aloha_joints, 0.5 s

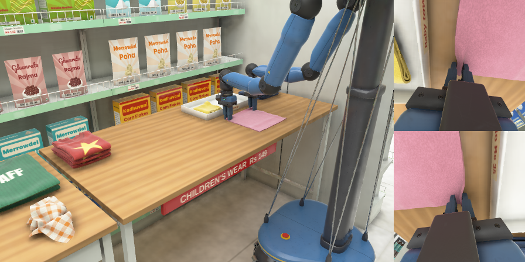R joints -13 16 76 2 -97 -73, 499 -109 815, -10 0 -100, 99 -6 -10, 16. L joints -13 18 73 1 -97 -78, 510 108 815, -10 0 -100, -99 3 10, 16. Torso joints 737. Base. Camera -518 1423 1454, 64 -66 -40, -72 -69 -1
[-0.235, 0.310, 1.283, 0.024, -1.686, -1.366, 0.17, -0.235, 0.276, 1.331, 0.027, -1.699, -1.270, 0.17, 0.737, 0.000, 0.000, 0.000]

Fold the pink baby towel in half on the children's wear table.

[-0.235, 0.315, 1.267, 0.028, -1.706, -1.366, 0.02, -0.233, 0.278, 1.320, 0.041, -1.717, -1.272, 0.08, 0.737, 0.000, 0.000, 0.000]
